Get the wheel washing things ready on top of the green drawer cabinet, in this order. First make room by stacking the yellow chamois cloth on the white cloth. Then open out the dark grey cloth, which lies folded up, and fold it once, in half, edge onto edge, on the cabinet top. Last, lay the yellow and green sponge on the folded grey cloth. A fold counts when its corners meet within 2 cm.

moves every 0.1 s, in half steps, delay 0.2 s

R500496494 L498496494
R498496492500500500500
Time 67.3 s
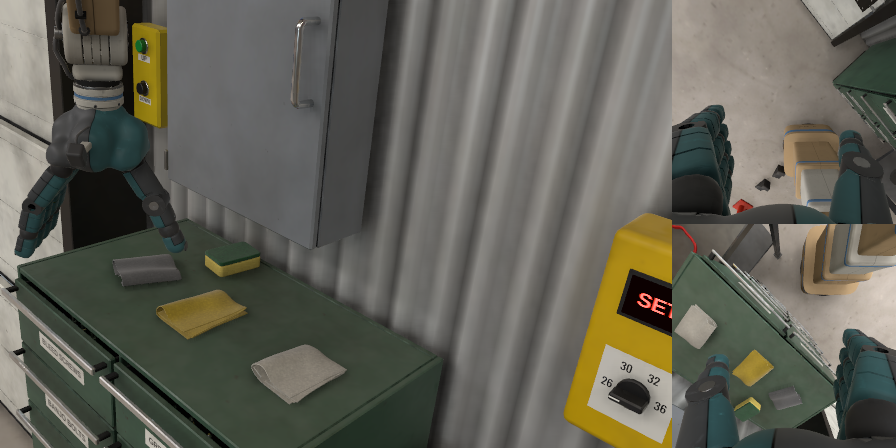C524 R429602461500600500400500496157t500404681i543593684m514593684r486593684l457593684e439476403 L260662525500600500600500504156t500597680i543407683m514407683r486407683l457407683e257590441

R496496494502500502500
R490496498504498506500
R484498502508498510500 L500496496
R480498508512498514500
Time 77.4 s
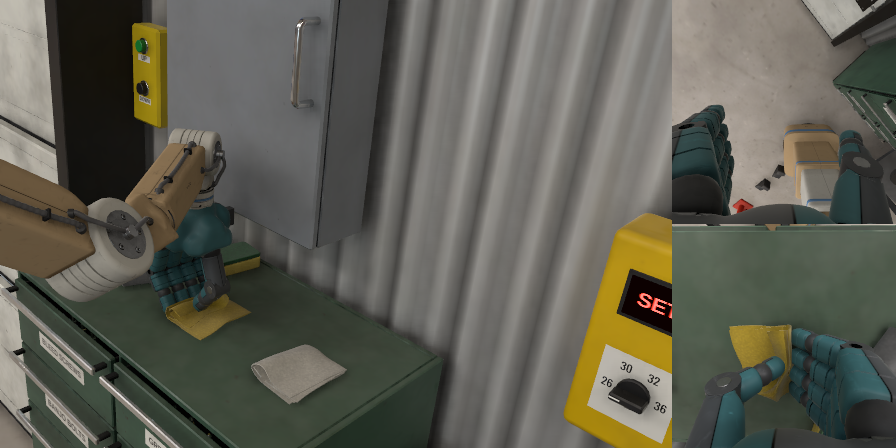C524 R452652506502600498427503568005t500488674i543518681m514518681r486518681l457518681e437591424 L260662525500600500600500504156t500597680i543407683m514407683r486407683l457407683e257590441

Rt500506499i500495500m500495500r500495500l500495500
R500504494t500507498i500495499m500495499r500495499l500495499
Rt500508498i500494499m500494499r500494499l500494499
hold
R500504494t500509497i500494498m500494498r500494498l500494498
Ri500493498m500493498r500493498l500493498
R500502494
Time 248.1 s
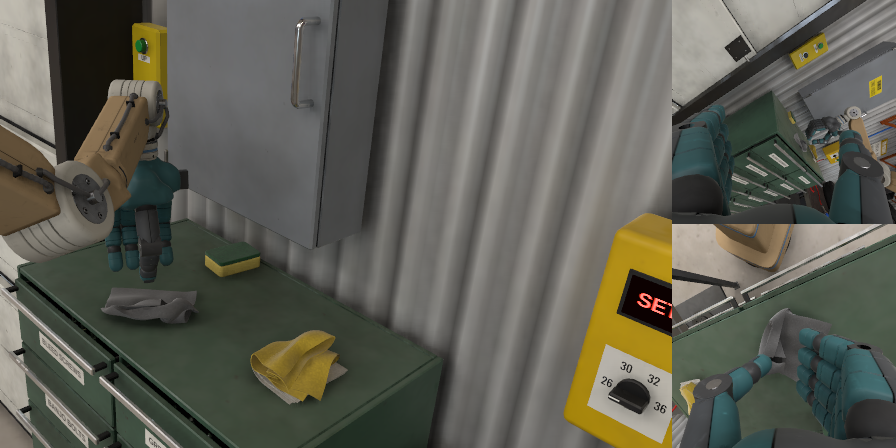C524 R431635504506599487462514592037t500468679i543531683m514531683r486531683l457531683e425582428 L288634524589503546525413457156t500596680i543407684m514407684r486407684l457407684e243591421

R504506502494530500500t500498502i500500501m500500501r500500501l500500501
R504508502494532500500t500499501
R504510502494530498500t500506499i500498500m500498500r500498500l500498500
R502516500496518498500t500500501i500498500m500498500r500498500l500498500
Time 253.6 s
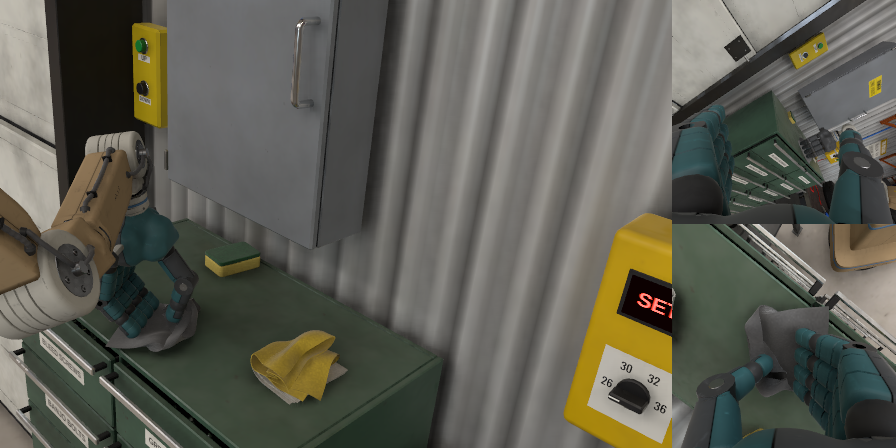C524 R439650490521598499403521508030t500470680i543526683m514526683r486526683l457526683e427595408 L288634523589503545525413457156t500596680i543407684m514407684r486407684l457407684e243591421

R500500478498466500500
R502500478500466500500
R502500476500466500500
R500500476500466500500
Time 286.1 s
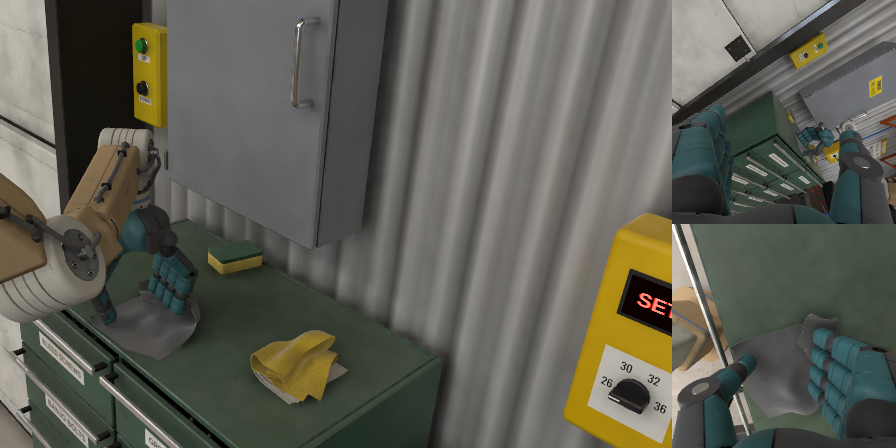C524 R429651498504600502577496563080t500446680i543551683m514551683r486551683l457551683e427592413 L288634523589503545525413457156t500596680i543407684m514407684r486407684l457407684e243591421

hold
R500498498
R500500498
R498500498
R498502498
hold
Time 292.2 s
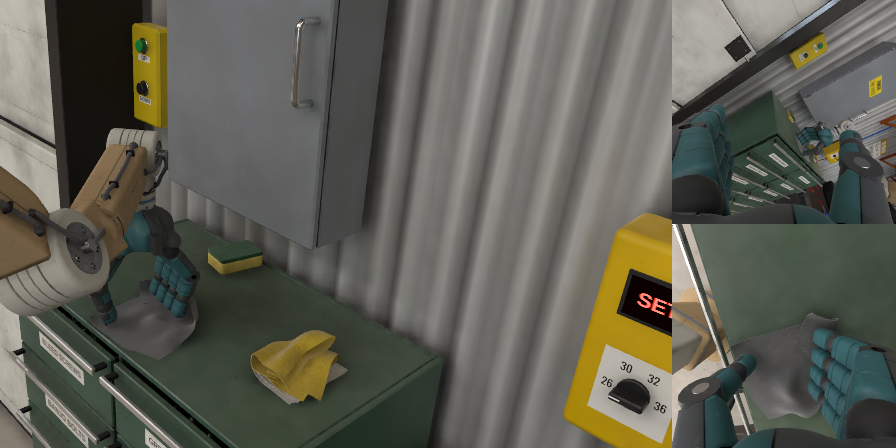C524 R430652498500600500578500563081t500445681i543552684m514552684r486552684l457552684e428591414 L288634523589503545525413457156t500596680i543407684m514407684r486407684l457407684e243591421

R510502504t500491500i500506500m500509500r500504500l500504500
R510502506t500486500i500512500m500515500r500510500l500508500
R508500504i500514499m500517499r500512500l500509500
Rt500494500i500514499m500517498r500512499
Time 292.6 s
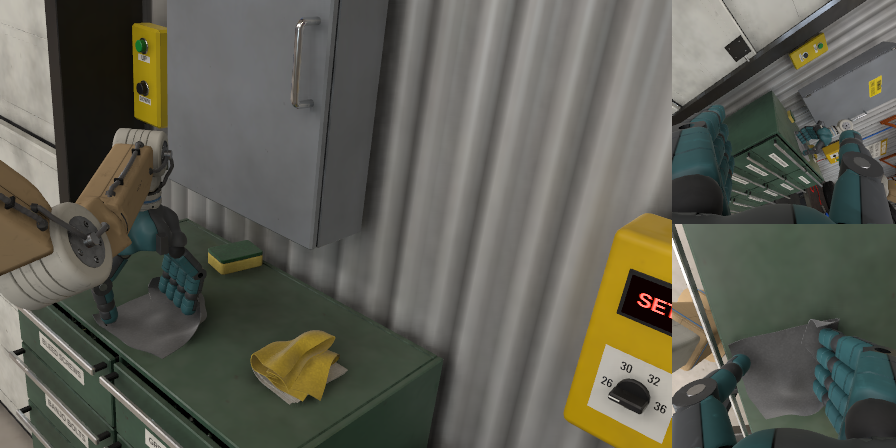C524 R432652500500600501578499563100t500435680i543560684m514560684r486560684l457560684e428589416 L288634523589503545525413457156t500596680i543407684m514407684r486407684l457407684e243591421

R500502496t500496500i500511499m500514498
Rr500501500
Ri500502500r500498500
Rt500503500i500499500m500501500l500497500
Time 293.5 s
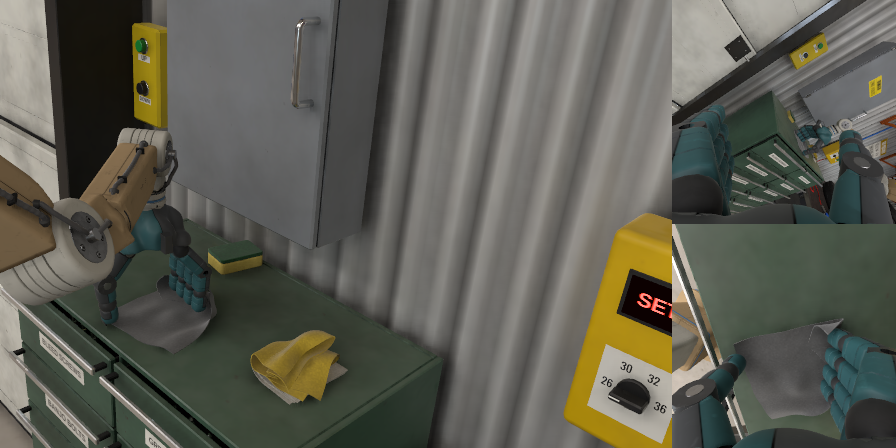C524 R433652501500600501578499563114t500432681i543571684m514571684r486571684l457571684e428589417 L288634523589503545525413457156t500596680i543407684m514407684r486407684l457407684e243591421

Ri500497500m500497500
hold
R502502498t500496500i500501500m500501500r500501500l500501500
R506502502i500499500m500499500r500499500l500499500
R510502504t500489500i500505500m500505500r500505500l500505500
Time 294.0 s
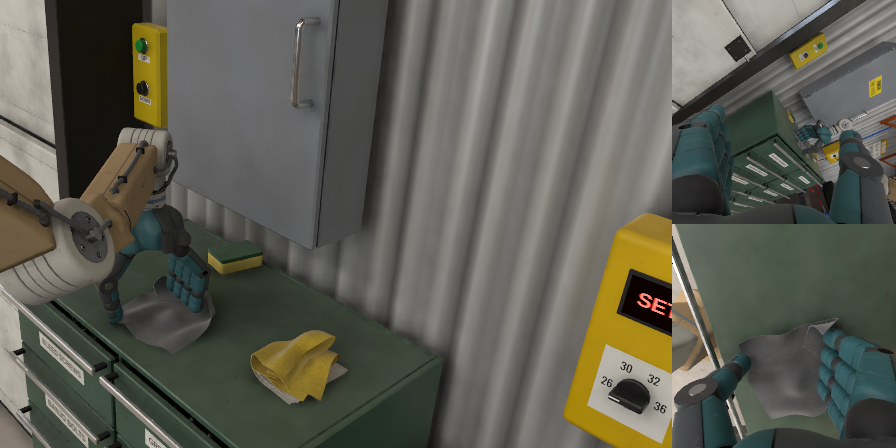C524 R433652501500600501578499563103t500437681i543566684m514566684r486566684l457566684e428588417 L288634523589503545525413457156t500596680i543407684m514407684r486407684l457407684e243591421

R512502504t500494500i500501500m500501500r500501500l500501500
R512504504t500489500i500507500m500507500r500507500l500506500
R510504504t500493499i500504500m500504500r500504500l500502500
R510504504t500488498i500511499m500511499r500511499l500508499
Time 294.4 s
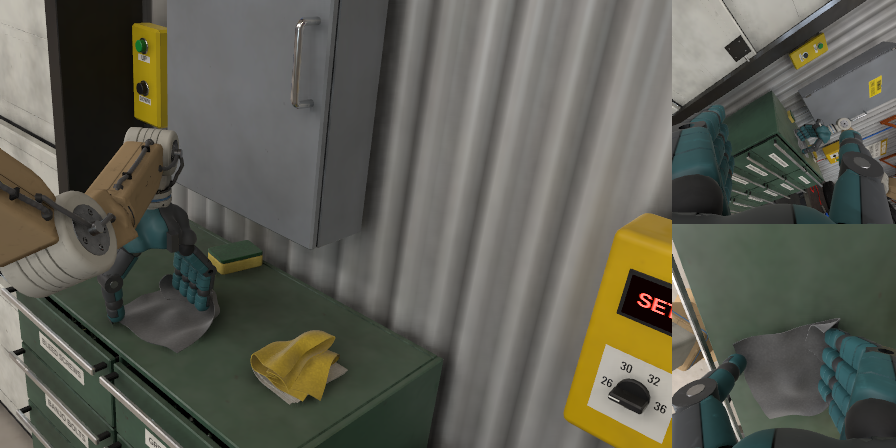C524 R435652503500600501578499563112t500430681i543568684m514568684r486568684l457568684e429587419 L288634523589503545525413457156t500596680i543407684m514407684r486407684l457407684e243591421

R508504504t500483498i500516499m500516499r500516499l500511500
R506504500t500477497i500522498m500522498r500522498l500515500
Rt500480498i500521498m500521498r500521498l500511501
Rt500493502i500522496m500522496r500522496l500511500
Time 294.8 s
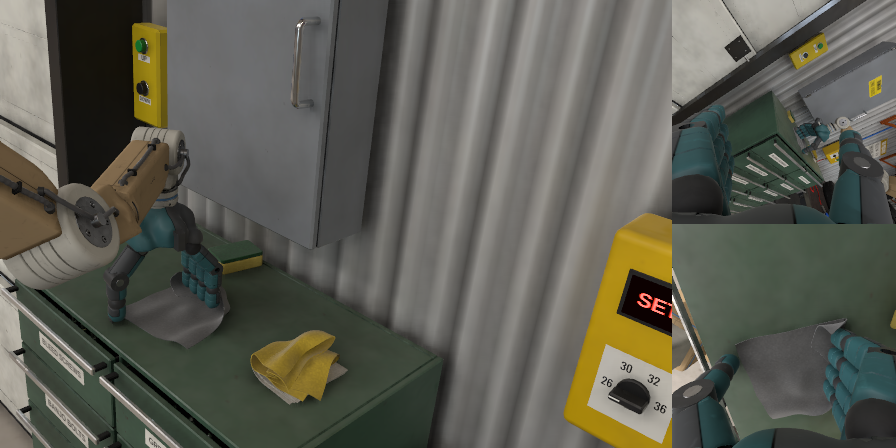C524 R437652505501600501578499563137t500417680i543579683m514579683r486579683l457579683e429586420 L288634523589503545525413457156t500596680i543407684m514407684r486407684l457407684e243591421

Rt500500503r500507500l500504501
R498500496t500500502i500506499m500511497r500499501
Ri500496502m500505498
Ri500494502m500503499
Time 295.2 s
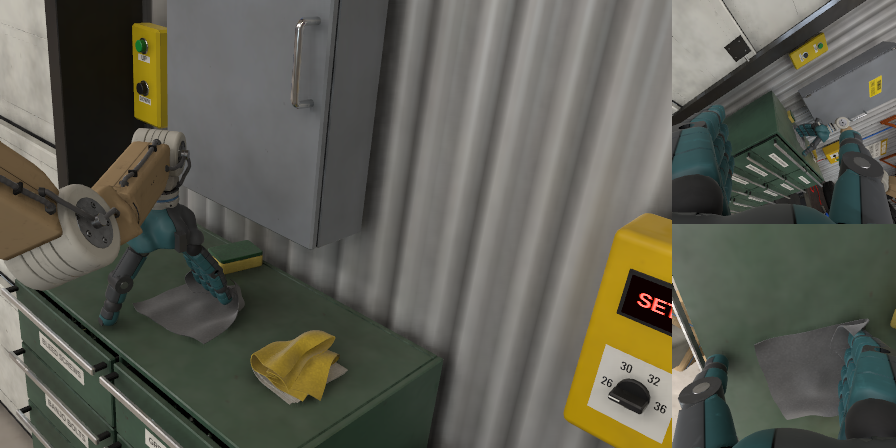C524 R438653505501600501578499563157t500404680i543600681m514600681r486600681l457600681e429586420 L288634523589503545525413457156t500596680i543407684m514407684r486407684l457407684e243591421

Ri500494502m500503499r500494502
Ri500494501m500503499
Ri500494502m500502499
R496498494496500504500t500501500i500493502m500502500
R496494496494500506500i500493502m500502500
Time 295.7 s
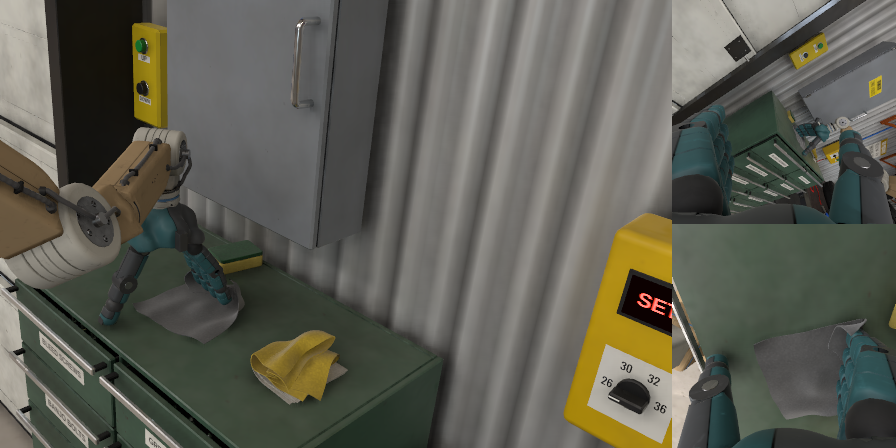C524 R438652505501600501578499563157t500403680i543597682m514597682r486597682l457597682e429585421 L288634523589503545525413457156t500596680i543407684m514407684r486407684l457407684e243591421

R498494496494500506500i500493502m500502500
R498496496494498508500t500502500i500493502m500498501r500495501l500495501
R494498492494498506500t500505500i500492501m500494501r500493501l500493501
R490500488494500504500t500507499i500491500m500491500r500491500l500491500
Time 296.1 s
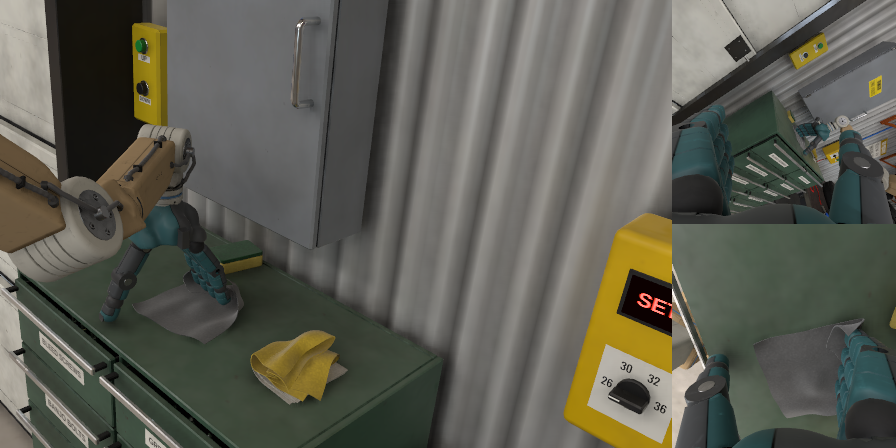C524 R438651505498600499578502563157t500404681i543595683m514595683r486595683l457595683e429584422 L288634523589503545525413457156t500596680i543407684m514407684r486407684l457407684e243591421

R488500486494500504500t500510499i500488500m500488500r500488500l500488500
R488500486494500506500t500504502i500498501m500498501r500498501l500498501
R488498488t500500499i500499500m500499500r500499500l500499500
R488498488496500506500t500503499i500495500m500495500r500495500l500495500
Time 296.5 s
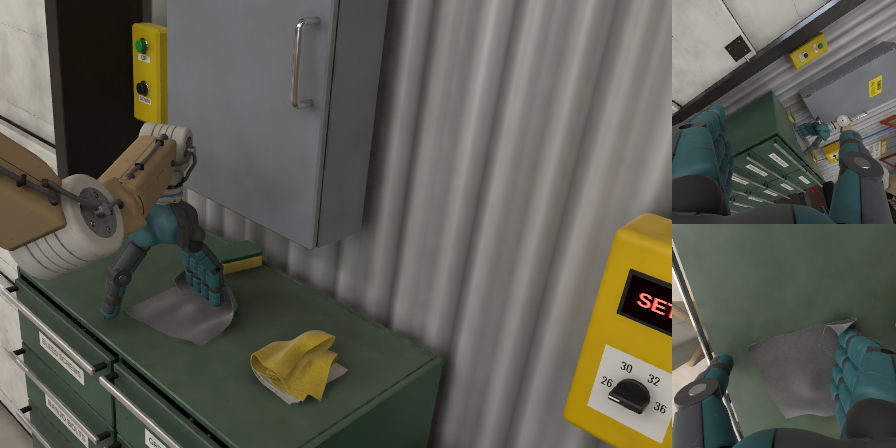C524 R437651504496600497577505563148t500412681i543585683m514585683r486585683l457585683e429584423 L288634523589503545525413457156t500596680i543407684m514407684r486407684l457407684e243591421

R488500488494500506500t500509499i500489500m500488500r500489500l500489500
R488500488494500506500t500510499i500488500m500488500r500488500l500488500
R488498488494500506500t500511500i500488500m500488500r500488500l500488500
R488498486494500506500t500511500i500488500m500488500r500488500l500488500
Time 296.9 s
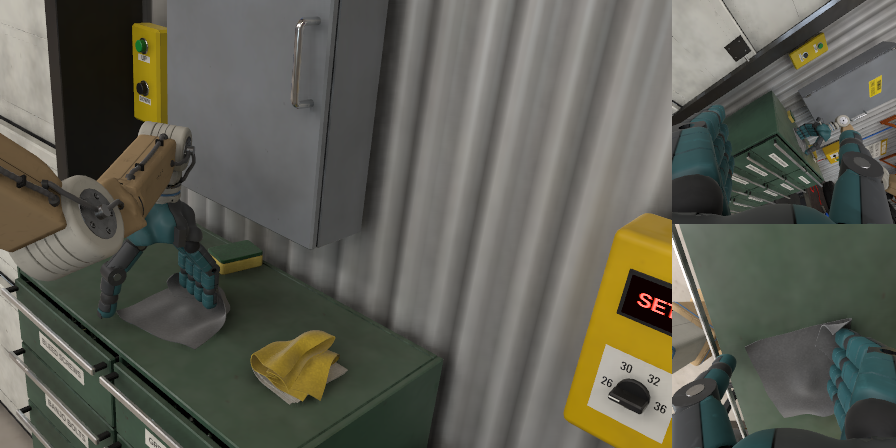C524 R435650503494600495577508563138t500417681i543580683m514580683r486580683l457580683e429584422 L288634523589503545525413457156t500596680i543407684m514407684r486407684l457407684e243591421

R488498488494500506500t500511500i500488500m500488500r500488500l500488500
R490498488494500506500t500511500i500487500m500487500r500487500l500487500
R490498488494500508500t500511500i500487500m500487500r500487500l500487500
R490498490494500508500t500511500i500487500m500487500r500487500l500487500
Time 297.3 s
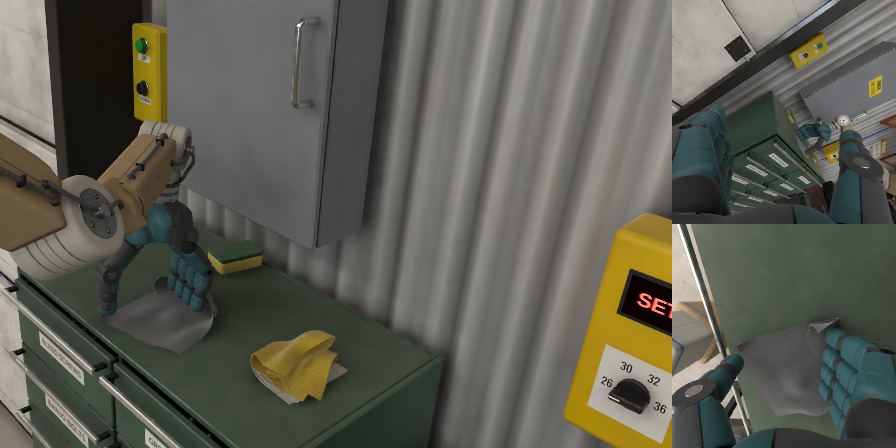C524 R433650501491599493577511563114t500428681i543567683m514567683r486567683l457567683e429584422 L288634523589503545525413457156t500596680i543407684m514407684r486407684l457407684e243591421

R492498492494500506500t500511500i500494500m500494500r500494500l500494500
Rt500511500i500495500m500495500r500495500l500495500
Rt500503500
Rt500510499i500493500m500493500r500493500l500493500
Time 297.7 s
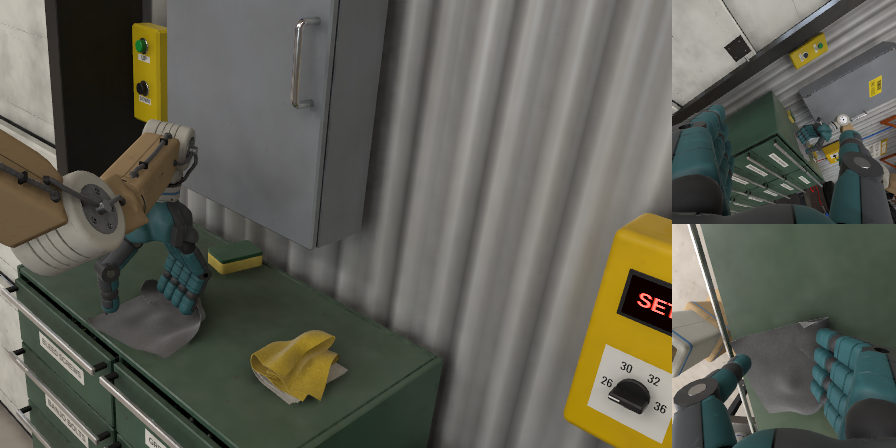C524 R432649500488599490577516562089t500441681i543555683m514555683r486555683l457555683e429583424 L288634523589503545525413457156t500596680i543407684m514407684r486407684l457407684e243591421

Rt500503499i500497500m500497500r500497500l500497500
Rt500508499i500497500m500497500r500497500l500497500
Rt500500501i500501500m500501500r500501500l500501500
R498492496500500500500t500499500
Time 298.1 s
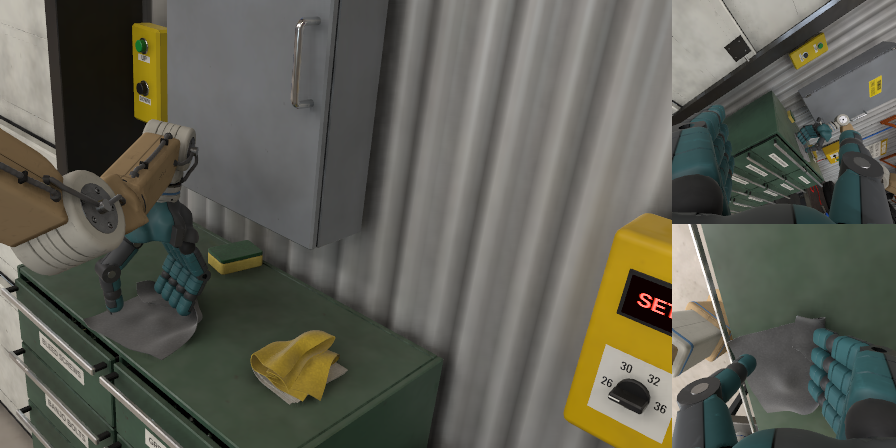C524 R432650500488599490577516562080t500446680i543551683m514551683r486551683l457551683e429583424 L288634523589503545525413457156t500596680i543407684m514407684r486407684l457407684e243591421

R496474494500502500500
R496454492500504500500t500501500i500498500m500498500r500498500l500498500
R502456490500514498500t500504500i500498500m500498500r500498500l500498500
R506472486500526494500t500502500
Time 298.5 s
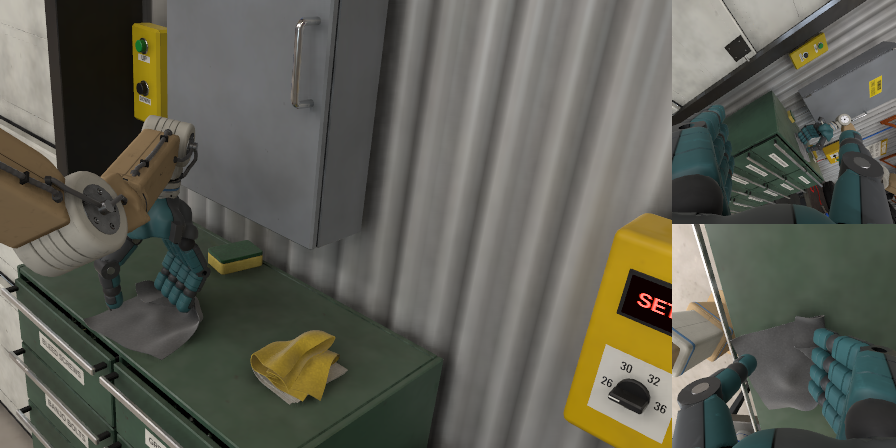C524 R432646500488599490577516561080t500446680i543551683m514551683r486551683l457551683e430583423 L288634524589503545525413457156t500596680i543407684m514407684r486407684l457407684e243591421

R510482484502532494500t500503500
R510482486504534494500t500510499i500495500m500495500r500495500l500495500
R510482486502534492500t500503500i500496500m500496500r500496500l500496500
R510482486502532492500t500506500
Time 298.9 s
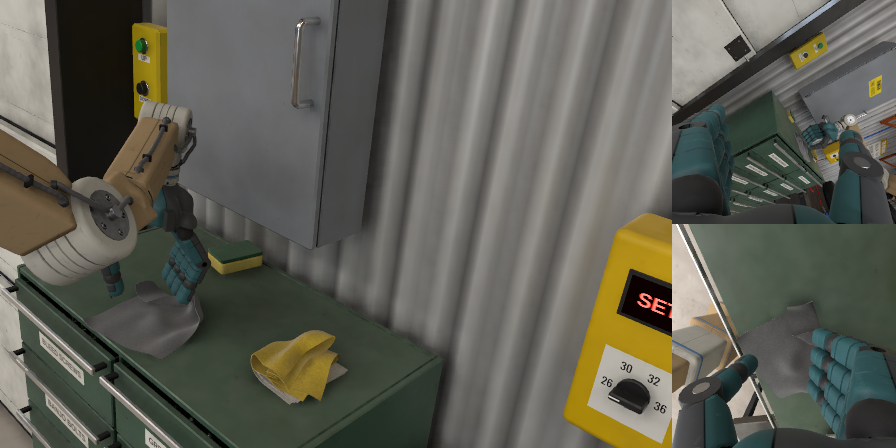C524 R434641498490599494588511545076t500448680i543550683m514550683r486550683l457550683e434583419 L288634523589503545525413457156t500596680i543407684m514407684r486407684l457407684e243591421

R510482486502532492500t500501500
R510482486502532492500t500504500i500499500m500499500r500499500l500499500
R508484486502532492500t500511499i500495500m500495500r500495500l500495500
R508484488502530494500t500501500i500496500m500496500r500496500l500496500
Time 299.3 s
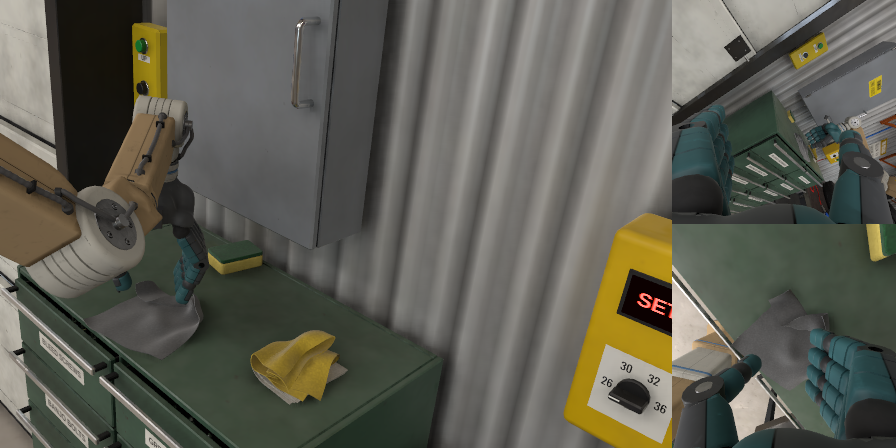C524 R437637495496600498598504519068t500453680i543546683m514546683r486546683l457546683e438584414 L288634523589503545525413457156t500596680i543407684m514407684r486407684l457407684e243591421

R504488492502520496500t500507499
R500494494t500497500
hold
Rt500496501
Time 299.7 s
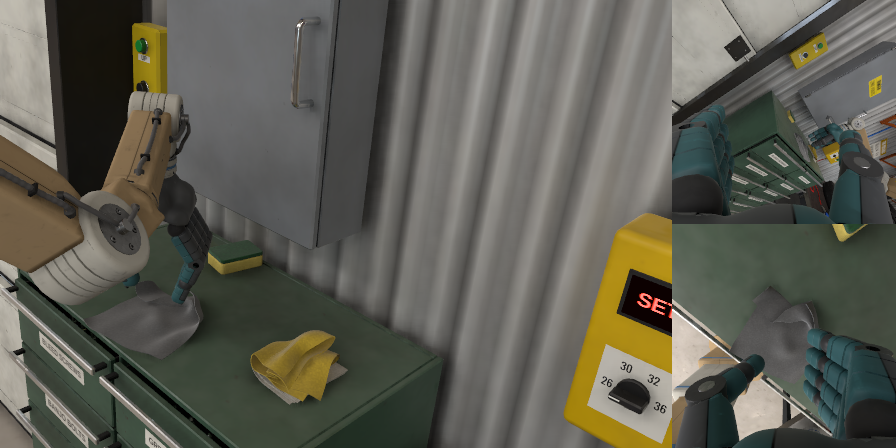C524 R438636494499600500600501503059t500458680i543543683m514543683r486543683l457543683e439584412 L288633523589503545525413457156t500596680i543407684m514407684r486407684l457407684e243591421

R496498500i500499500m500499500r500499500l500499500
R480520520490500494500
R464542542478498488500
R464544542480498488500
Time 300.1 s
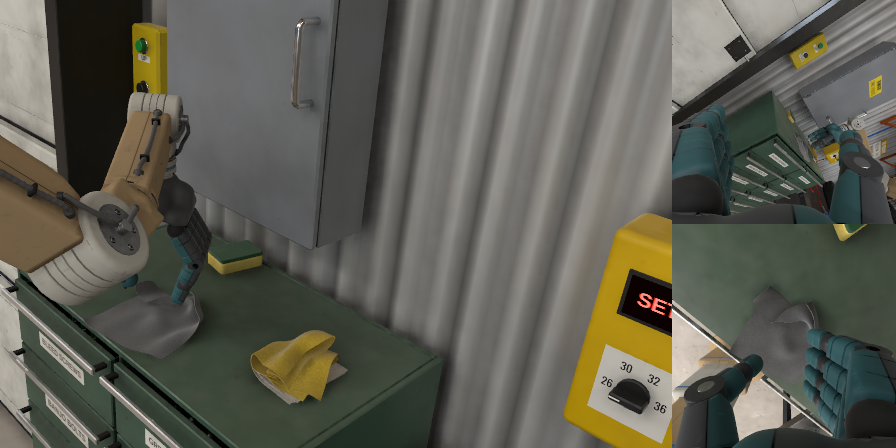C524 R438637494500600499600500504062t500455680i543542683m514542683r486542683l457542683e439584412 L288633523589503545525413457156t500596680i543407684m514407684r486407684l457407684e243591421

R482536526488498492500
R506528506
R516520496
R522514494502500498500 L502492490
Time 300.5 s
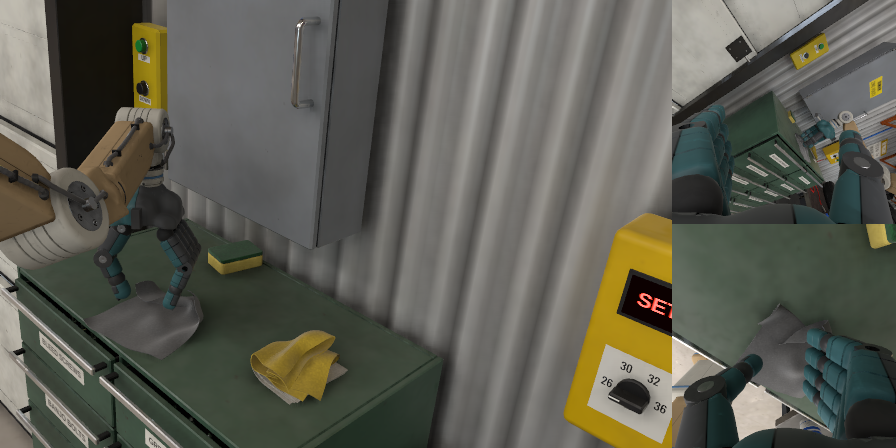C524 R433647502506599485600495505062t500455680i543542683m514542683r486542683l457542683e424583427 L287634524589503545525413457156t500596680i543407684m514407684r486407684l457407684e243591421

R520512496
R510506498
hold
hold
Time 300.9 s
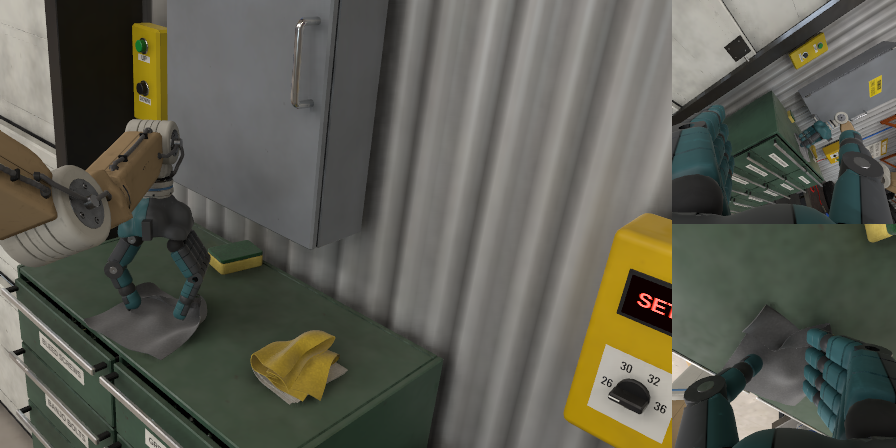C524 R438651502506599486600494505062t500455680i543542683m514542683r486542683l457542683e424583428 L288634523589503546525413457156t500596680i543407684m514407684r486407684l457407684e243591421

R498496496 L498492492
hold
hold
hold
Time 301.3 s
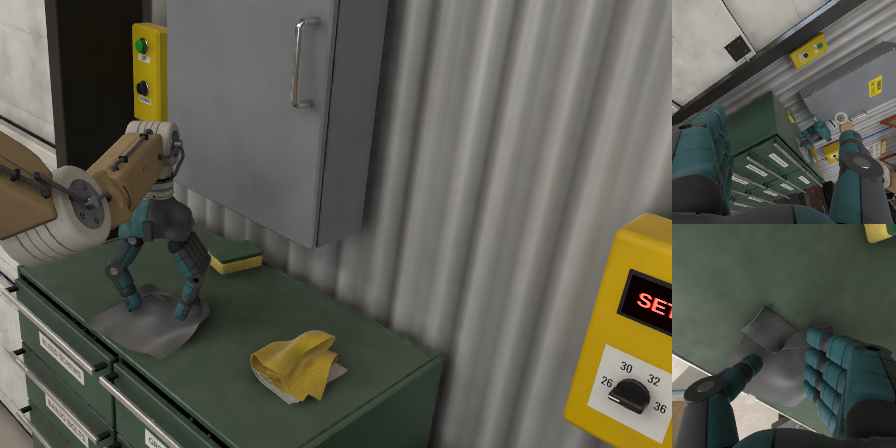C524 R438651502507599486600494505062t500455680i543542683m514542683r486542683l457542683e424583427 L288633523589503545525413457156t500596680i543407684m514407684r486407684l457407684e243591421

hold
R498500496
R498502496
R498502494
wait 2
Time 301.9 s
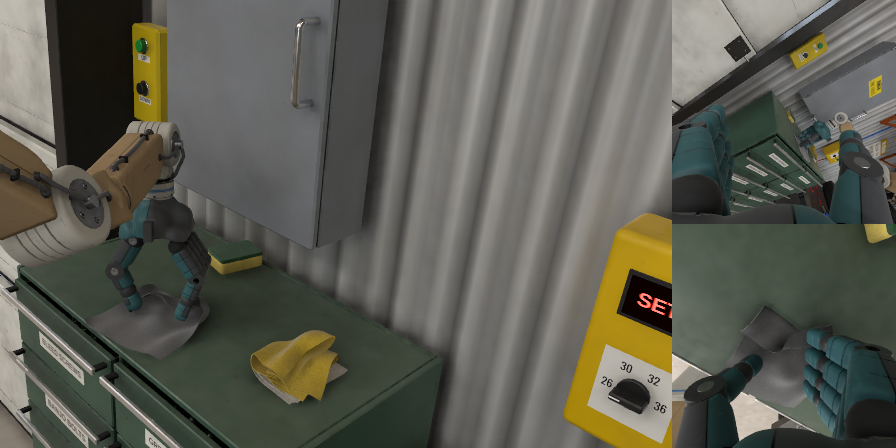C524 R438651502506599486600494505062t500455680i543542683m514542683r486542683l457542683e424583428 L288633523589503545525413457156t500596680i543407684m514407684r486407684l457407684e243591421

L500494496
hold
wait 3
R500502496500500500500
hold
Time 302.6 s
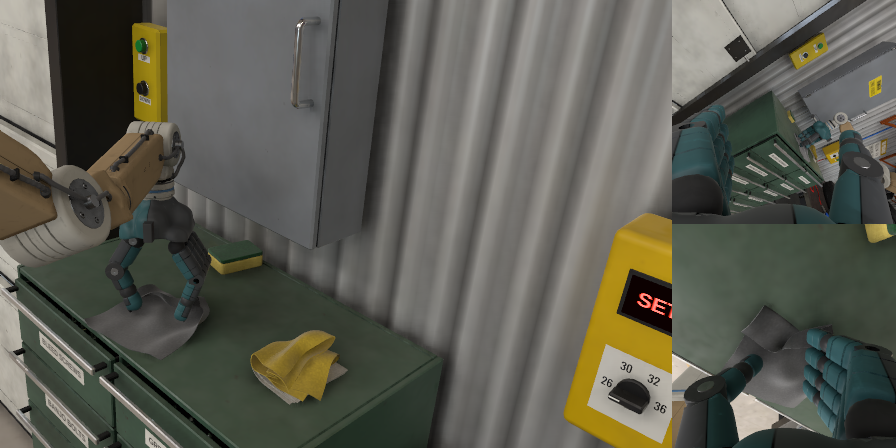C524 R438651502506599486600495505062t500455680i543542683m514542683r486542683l457542683e424583427 L288633523589503545525413457156t500596680i543407684m514407684r486407684l457407684e243591421

hold
Rm500500501
hold
R498502494
Ri500500501
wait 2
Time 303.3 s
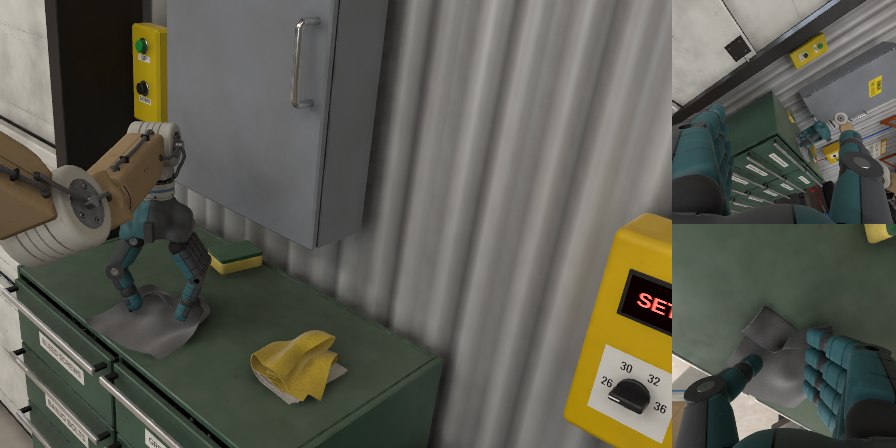C524 R438651502506599487600495505062t500455680i543542684m514542684r486542684l457542684e424583427 L288633523589503545525413457156t500596680i543407684m514407684r486407684l457407684e243591421

R500502496t500495500i500505500m500505500r500505500l500505500
R506502496t500494500i500506500m500506500
R510502496t500493500i500506500m500506500
R510502494t500489500i500510500m500507500r500507500l500507500
R512500494500502500500t500492500i500507500m500504500r500504500l500504500
R512500494t500487500i500513500m500508500r500508500l500508500
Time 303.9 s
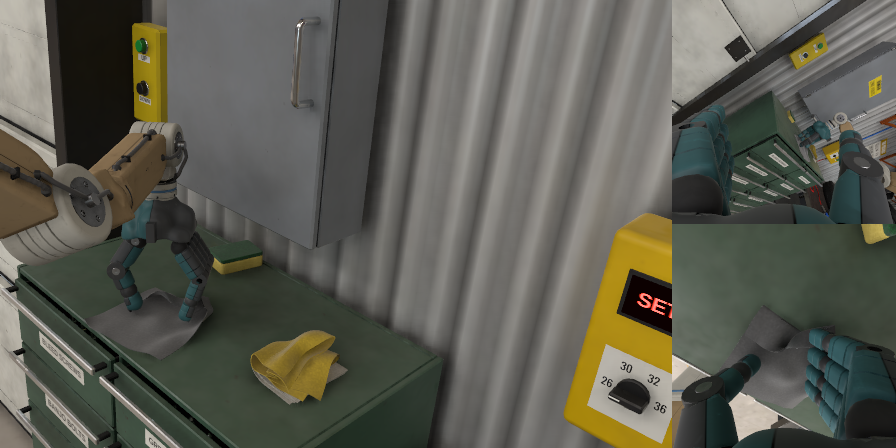C524 R439651502506599487600495506069t500451680i543546684m514546684r486546684l457546684e425582428 L287633523589503545525413457156t500596680i543407684m514407684r486407684l457407684e243591421

R510500494t500491500i500508500m500503500r500503500l500503500
R510500496498500500500t500487499i500514499m500508500r500508500l500508500
R508500496t500486499i500512500m500508500r500508500l500508500
Ri500513499
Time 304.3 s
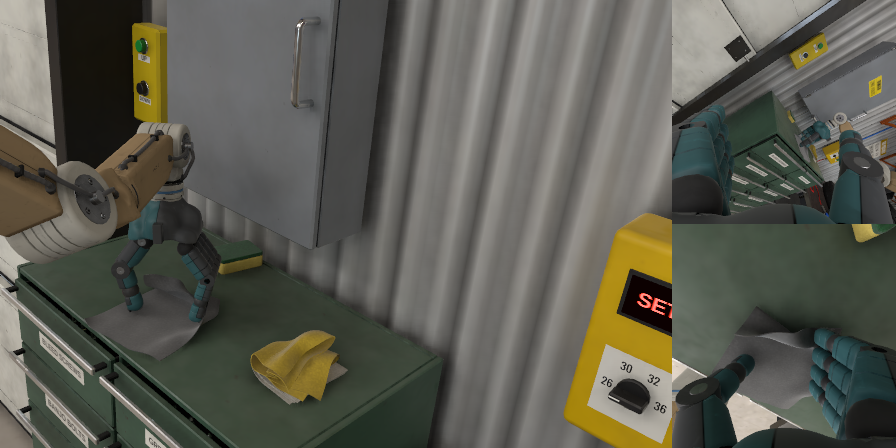C524 R441651502505599487600496505086t500442680i543554684m514554684r486554684l457554684e426581428 L288633523589503545525413457156t500596680i543407684m514407684r486407684l457407684e243591421

Rt500496500i500511499
R500500494
Ri500504500
Rt500508501i500498500m500497500r500497500l500497500
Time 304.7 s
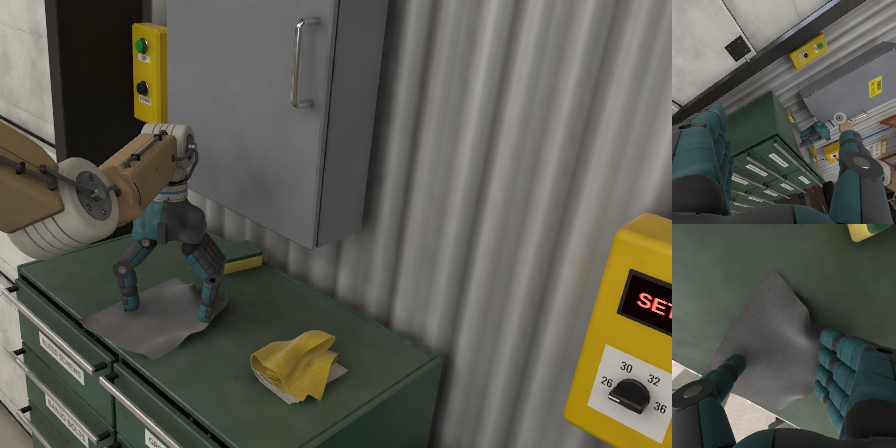C524 R443651502505599486600496505106t500431680i543562683m514562683r486562683l457562683e426581428 L288633523589503545525413457156t500596680i543407684m514407684r486407684l457407684e243591421

Rt500513501i500495500m500494500r500494500l500494500
Rt500518501i500493500m500492500r500492500l500492500
Rt500514500i500493500
Rt500509500i500495500m500494500r500494500l500494500
Ri500495500m500495500r500495500l500495500
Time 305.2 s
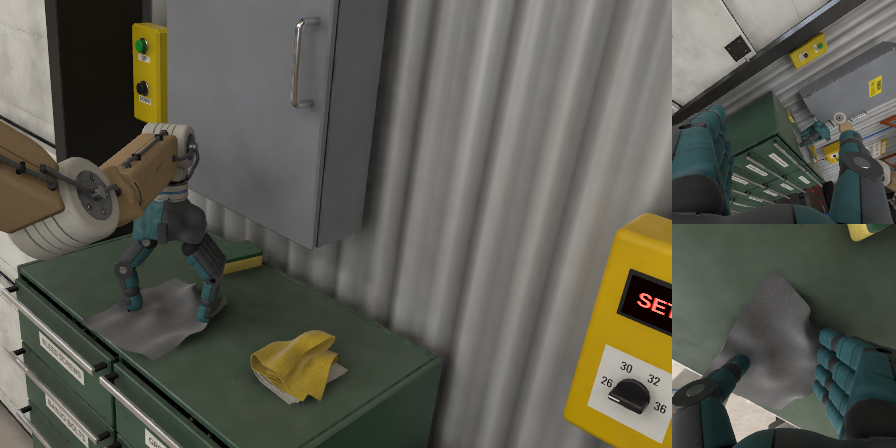C524 R443651502505599486600496505095t500438680i543558683m514558683r486558683l457558683e427580428 L288634523589503545525413457156t500596680i543407684m514407684r486407684l457407684e243591421

Ri500495500m500495500r500495500l500495500
Ri500496500m500496500r500496500l500496500
Rt500501500
Ri500497500m500497500r500497500l500497500
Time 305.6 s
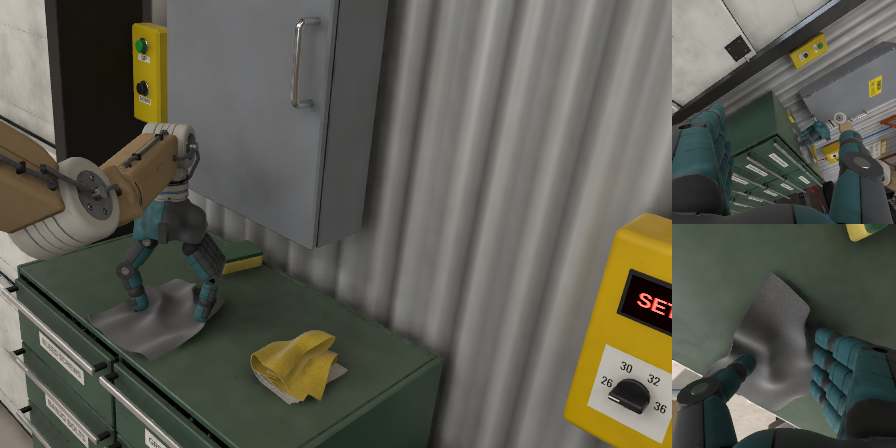C524 R443651502505599486600496505082t500445680i543553683m514553683r486553683l457553683e427580428 L288634523589503545525413457156t500596680i543407684m514407684r486407684l457407684e243591421

hold
Ri500498500m500498500r500498500l500498500
R502502494500500502500t500497500i500502500m500502500r500502500l500502500
R506502496t500499500i500501500m500501500r500501500l500501500
R512502496t500493500i500508500m500508500r500508500l500508500
R514502494t500499500i500503500m500503500r500503500l500503500
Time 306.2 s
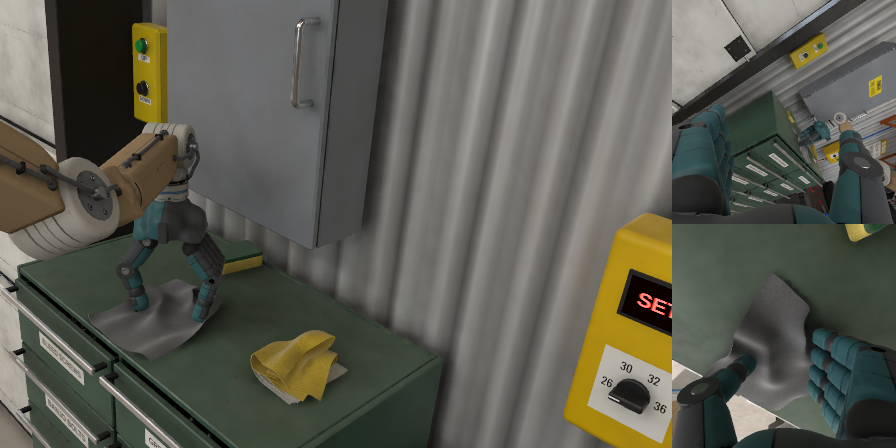C524 R443651502505599487600496505080t500445680i543550683m514550683r486550683l457550683e427580428 L288633523589503545525413457156t500596680i543407684m514407684r486407684l457407684e243591421

R514502494498502502500t500493500i500509500m500508500r500508500l500508500
R514500494t500497500i500504500m500502500r500502500l500502500
R514500494t500491500i500511500m500507500r500507500l500507500
R514500494t500485500i500516500m500511500r500511500l500511500
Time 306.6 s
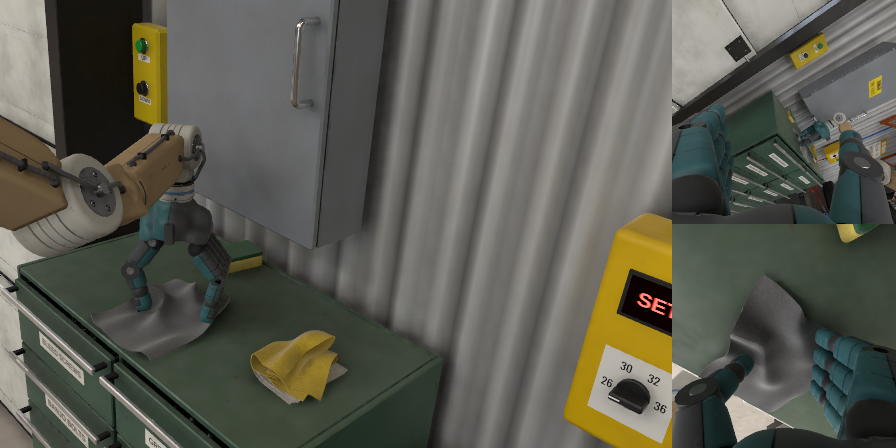C524 R445651502504599487600496505087t500442680i543554683m514554683r486554683l457554683e428579429 L287634523589503545525413457156t500596680i543407684m514407684r486407684l457407684e243591421

Rt500478499i500520499m500516500r500516500l500516500
R502500494t500473498i500528498m500516500r500516500l500516500
Rt500471496i500530496m500512500r500512500l500512500
Rt500475495i500527496m500511500r500511500l500511500
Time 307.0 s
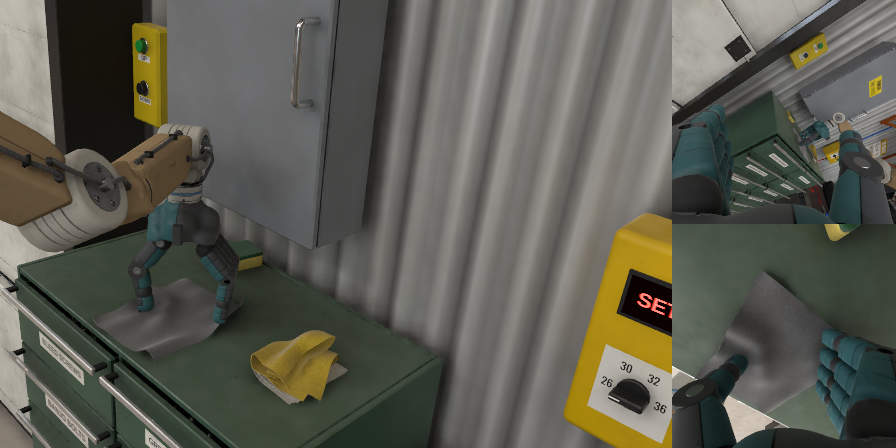C524 R448651502504599487600497505111t500430680i543566683m514566683r486566683l457566683e429578429 L288634523589503545525413457156t500596680i543407684m514407684r486407684l457407684e243591421

Rt500486497i500524495m500507500r500507500l500507500
Rt500502501i500521495
Rt500509503
Rt500511503i500515496
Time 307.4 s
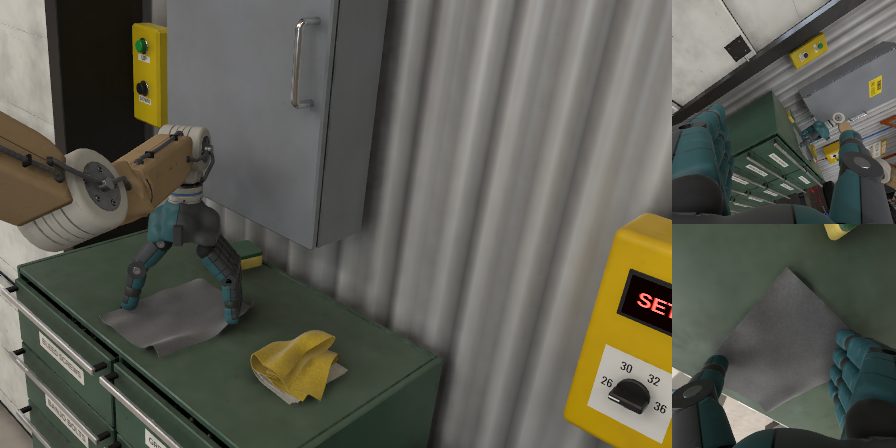C524 R448652502504599487600496505157t500403677i543585683m514585683r486585683l457585683e429578429 L288634523589503545525413457156t500596680i543407684m514407684r486407684l457407684e243591421

R496492496500500500500i500513496
R498474494500500502500t500507503i500501501m500495502r500495502l500495502
R498454492t500513504i500493502m500491502r500491502l500491502
R494448488502488502500t500521505i500488503m500488503r500488503l500488503
